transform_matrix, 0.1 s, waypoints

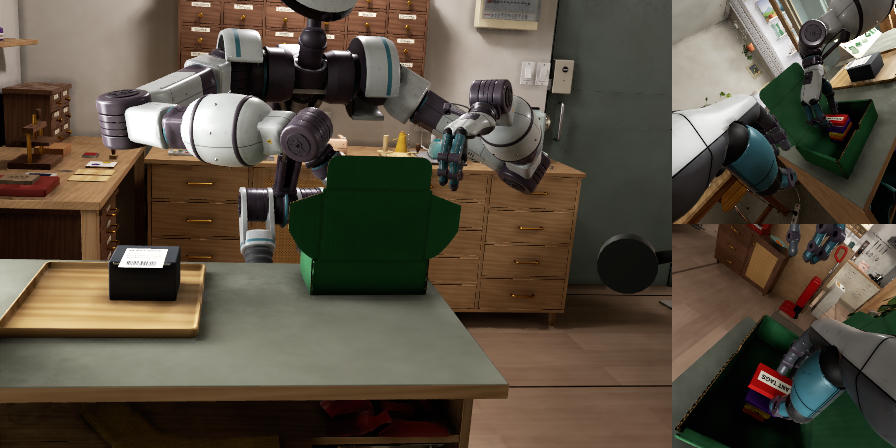R 750 -43 947, 0 0 -100, 9 100 0, 35, tips 21 27 154, 30 81 155, 6 83 154. L 675 185 1065, 26 -23 -94, -70 62 -34, 30, tips 21 -33 153, 30 -83 155, 6 -84 154. Base. Camera 2173 -510 1361, -93 27 -24, 27 96 6
right matrix: -0.996 0.091 0.002 0.750 0.091 0.996 -0.002 -0.043 -0.002 -0.002 -1.000 0.947; gripper: 0.035; thumb: 0.021 0.027 0.154; index: 0.030 0.081 0.155; middle: 0.006 0.083 0.154
left matrix: -0.662 -0.704 0.258 0.675 -0.750 0.622 -0.226 0.185 -0.001 -0.343 -0.939 1.065; gripper: 0.030; thumb: 0.021 -0.033 0.153; index: 0.030 -0.083 0.155; middle: 0.006 -0.084 0.154
base: 0.000 0.000 0.000

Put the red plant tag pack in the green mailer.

right matrix: -0.995 0.101 0.003 0.750 0.101 0.995 -0.002 -0.043 -0.003 -0.002 -1.000 0.933; gripper: 0.020; thumb: 0.023 0.043 0.150; index: 0.030 0.070 0.152; middle: 0.006 0.078 0.152
left matrix: -0.671 -0.694 0.261 0.674 -0.741 0.628 -0.236 0.184 0.000 -0.352 -0.936 1.065
